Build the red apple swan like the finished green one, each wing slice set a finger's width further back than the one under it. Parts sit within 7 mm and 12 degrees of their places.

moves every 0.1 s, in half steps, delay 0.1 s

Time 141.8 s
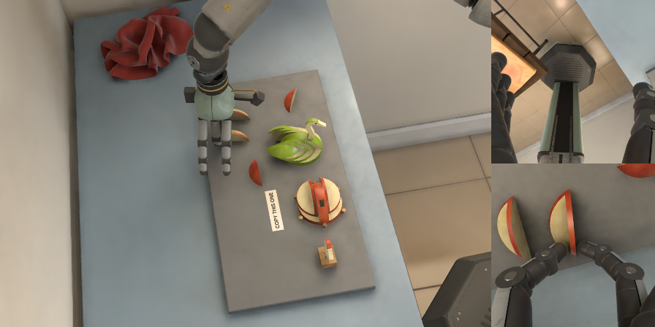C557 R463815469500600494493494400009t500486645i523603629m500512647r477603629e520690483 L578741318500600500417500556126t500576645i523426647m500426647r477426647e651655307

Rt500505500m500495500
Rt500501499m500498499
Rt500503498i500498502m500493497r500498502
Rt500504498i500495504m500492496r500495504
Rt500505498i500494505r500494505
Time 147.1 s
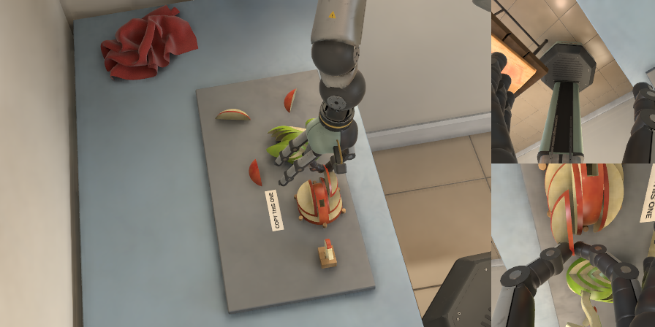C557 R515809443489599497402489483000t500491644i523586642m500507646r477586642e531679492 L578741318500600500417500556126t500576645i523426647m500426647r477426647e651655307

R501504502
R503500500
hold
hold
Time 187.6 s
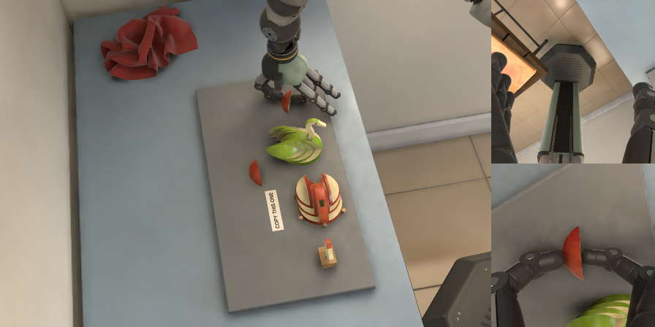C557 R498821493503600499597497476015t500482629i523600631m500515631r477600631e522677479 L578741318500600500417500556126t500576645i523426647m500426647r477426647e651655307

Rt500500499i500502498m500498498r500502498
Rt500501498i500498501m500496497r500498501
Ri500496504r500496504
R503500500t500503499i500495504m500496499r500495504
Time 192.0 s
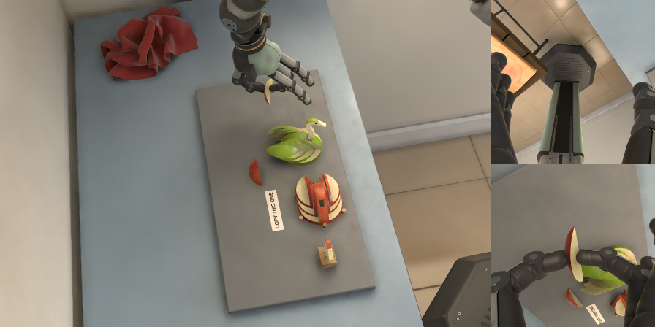C557 R487803485518598500597482482007t500485628i523582643m500510630r477582643e522668472 L578741318500600500417500556126t500576645i523426647m500426647r477426647e651655307

R468484451501492483500
R474488449501492486500
R480490443501490489500
R483490438502490490500
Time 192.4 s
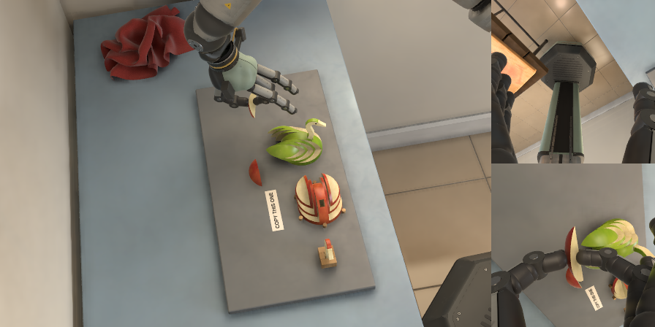C557 R480800474530595503595471488007t500485628i523582643m500510630r477582643e516673465 L578741318500600500417500556126t500576645i523426647m500426647r477426647e651655307

R489490435502490490500
R497492436502490490500
R508494440502490490500
R518496445501492492500
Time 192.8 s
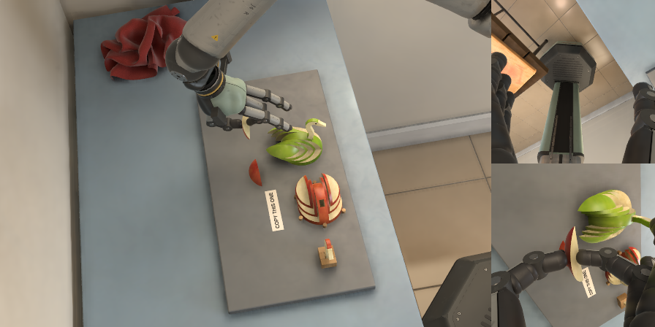C557 R478799461537593507593464495007t500485628i523582643m500510630r477582643e512675455 L578741318500600500417500556126t500576645i523426647m500426647r477426647e651655307

R528500449500492494500
R534502454499492498500
R540504455499492498500
R542506453499494498500
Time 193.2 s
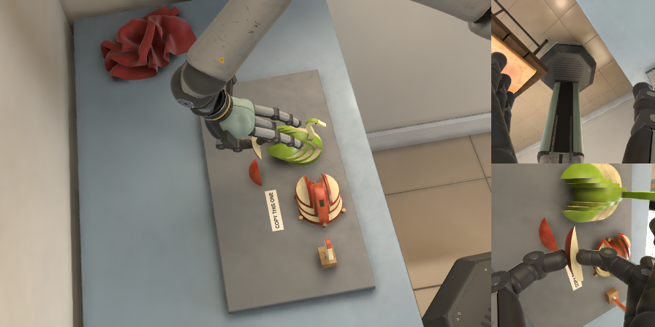C557 R484800450539591509592460500007t500485628i523582643m500510630r477582643e511674449 L578741318500600500417500556126t500576645i523426647m500426647r477426647e651655307

R543510455502494499500
R545514461502494499500e497500479
R546520468500494500500
R547524478
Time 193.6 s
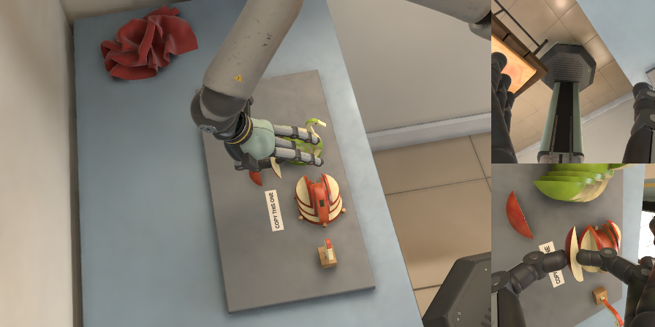C557 R493803440540591512591459504007t500485628i523582643m500510630r477582643e511672446 L578741318500600500417500556126t500576645i523426647m500426647r477426647e651655307

R545528488
R536524493
R526518496499498498500
hold
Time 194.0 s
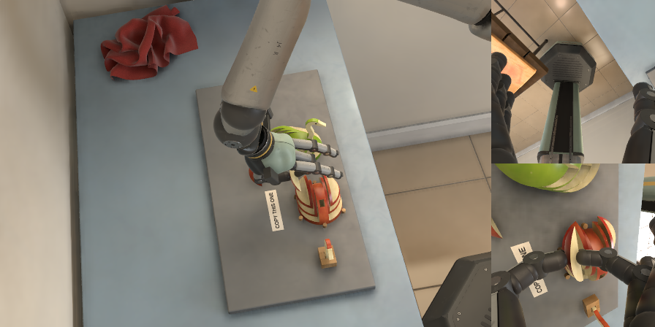C557 R501809437540591512591459506007t500485628i523582643m500510630r477582643e510675446 L578741318500600500417500556126t500576645i523426647m500426647r477426647e651655307

R506500500
hold
hold
R503500500501500502500
R504502502
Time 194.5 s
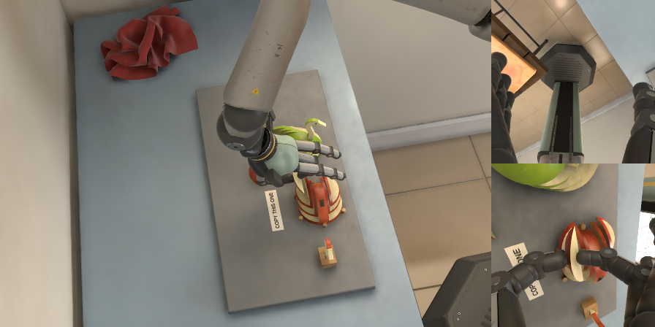C557 R502809437540591512591459506007t500485628i523582643m500510630r477582643e510675446 L578741318500600500417500556126t500576645i523426647m500426647r477426647e651655307

R504504502
R506506500502500499500
R506506500
R505506503
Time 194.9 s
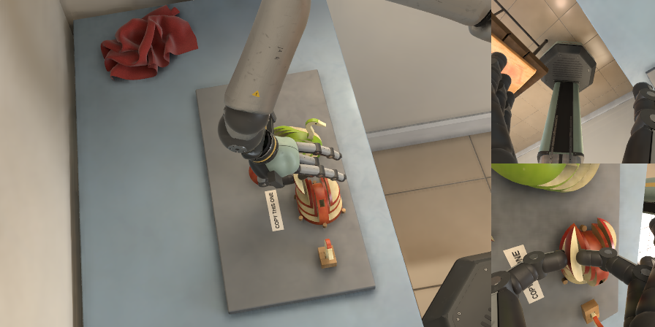C557 R502811437540591513591459506007t500485628i523582643m500510630r477582643e509677446 L578741318500600500417500556126t500576645i523426647m500426647r477426647e651655307

Rm500495498
R503500500
R503500500
hold
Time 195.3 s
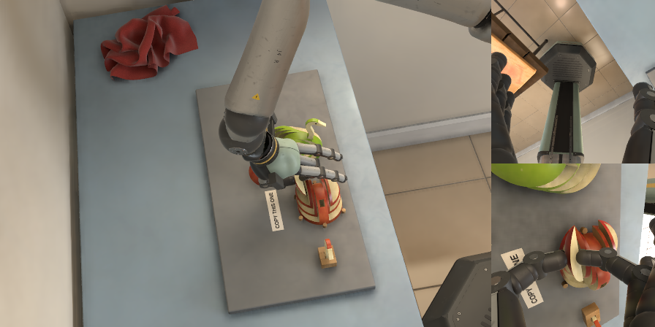C557 R502812438540591513591459506007t500485628i523582643m500510630r477582643e509678446 L578741318500600500417500556126t500576645i523426647m500426647r477426647e651655307

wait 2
Rt500502500m500497499
Rt500500499m500499500
Rt500499500m500501500
hold
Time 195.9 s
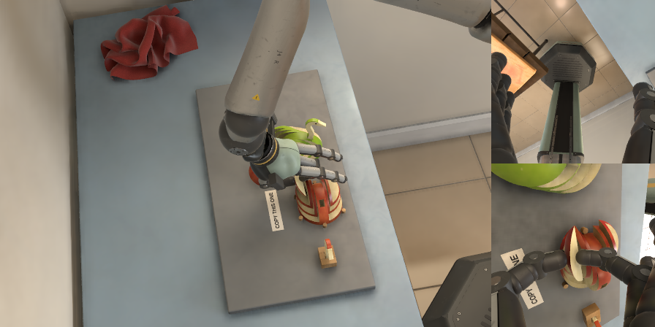C557 R502812438540591513591459506007t500485629i523582643m500510631r477582643e509678446 L578741318500600500417500556126t500576645i523426647m500426647r477426647e651655307

Rt500498500m500502500
hold
Rt500495500i500501499m500505500r500501499
Ri500510495m500506499r500510494
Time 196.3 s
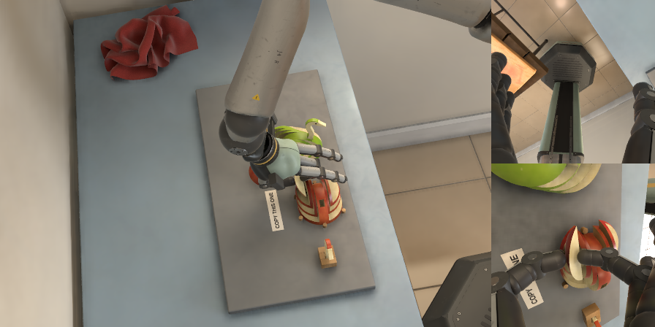C557 R502812438540591513591459506010t500484629i523582643m500512631r477582643e509678446 L578741318500600500417500556126t500576645i523426647m500426647r477426647e651655307

Rt500497500i500515491r500515491
Rt500499500m500503500r500516490
Ri500511492r500511492
Ri500508494r500506495
